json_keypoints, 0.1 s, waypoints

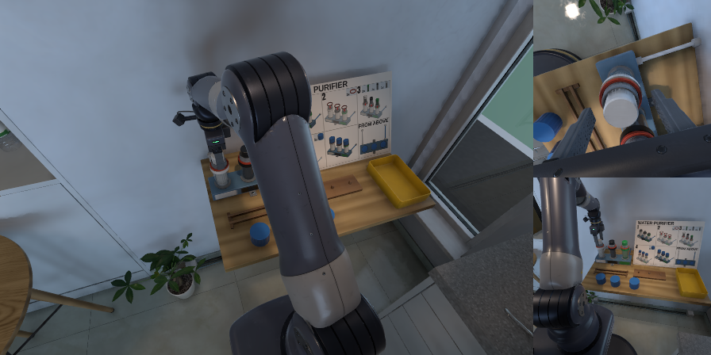R 590 105 160, 0 0 -100, 100 -1 0, 73. Base. Head -17 50. Camera 15 131 719, 62 -19 -76, -30 -95 0
{"arm": {"points": [590.0, 105.4, 280.1, 543.2, 105.8, 160.1, 636.6, 104.7, 160.0]}, "base": [0.0, 0.0, 0.000], "head": [-0.301, 0.868]}

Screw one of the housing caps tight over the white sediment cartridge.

{"arm": {"points": [590.1, 105.4, 280.2, 541.8, 105.5, 160.4, 637.6, 105.1, 160.1]}, "base": [0.4, -0.1, 0.000], "head": [-0.306, 0.856]}
